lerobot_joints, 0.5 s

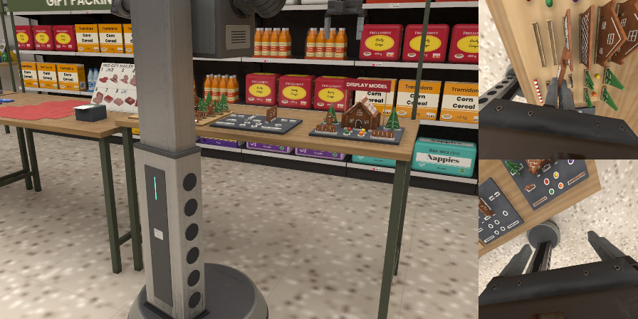R joints -30 140 34 126 -57 29 162, 422 -341 1248, 0 0 -100, 0 -100 0, 110. L joints 95 75 -111 117 -75 -6 34, 375 487 1021, 0 0 -100, 99 -10 0, 5. Torso joints 885. Base. Camera -990 -1055 1285, 73 61 -31, 65 -76 0
{"right_j1.pos": -29.9, "right_j2.pos": 140.4, "right_j3.pos": 33.6, "right_j4.pos": 125.5, "right_j5.pos": -57.1, "right_j6.pos": 28.7, "right_j7.pos": 162.1, "right_grip.pos": 100, "left_j1.pos": 95.2, "left_j2.pos": 75.4, "left_j3.pos": -111.3, "left_j4.pos": 116.6, "left_j5.pos": -74.8, "left_j6.pos": -5.9, "left_j7.pos": 34.4, "left_grip.pos": 4, "t1.pos": 885.0, "forward.pos": 0.0, "left.pos": 0.0, "turn_left.pos": 0.0}

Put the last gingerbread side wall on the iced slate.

{"right_j1.pos": -29.9, "right_j2.pos": 140.4, "right_j3.pos": 33.7, "right_j4.pos": 125.5, "right_j5.pos": -57.1, "right_j6.pos": 28.7, "right_j7.pos": 162.0, "right_grip.pos": 100, "left_j1.pos": 92.1, "left_j2.pos": 56.3, "left_j3.pos": -110.0, "left_j4.pos": 116.7, "left_j5.pos": -73.3, "left_j6.pos": -7.1, "left_j7.pos": 30.9, "left_grip.pos": 0, "t1.pos": 885.2, "forward.pos": 0.0, "left.pos": 0.0, "turn_left.pos": 0.0}
